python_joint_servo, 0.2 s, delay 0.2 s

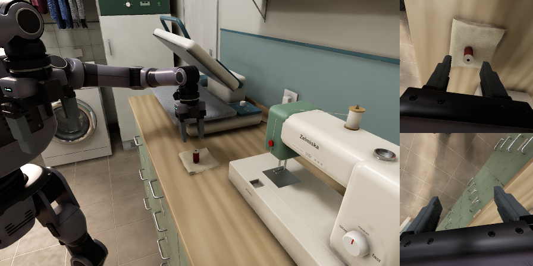R joints 113 9 -82 96 -66 98 -90, 342 6 282, 0 0 -100, 0 100 0, 94. L joints 52 65 -43 95 79 -95 -22, 455 407 101, 10 -10 -99, 70 72 0, 52. Torso joints 404. Camera 794 -275 511, -37 81 -46, 91 41 -1
right.servo_j([1.968, 0.157, -1.439, 1.671, -1.157, 1.712, -1.571])
right.gripper.move(0.094)
left.servo_j([0.905, 1.140, -0.754, 1.664, 1.378, -1.658, -0.377])
left.gripper.move(0.052)
torso.move(0.404)

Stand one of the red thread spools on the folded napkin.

left.servo_j([0.999, 1.178, -0.758, 1.843, 1.446, -1.871, -0.213])
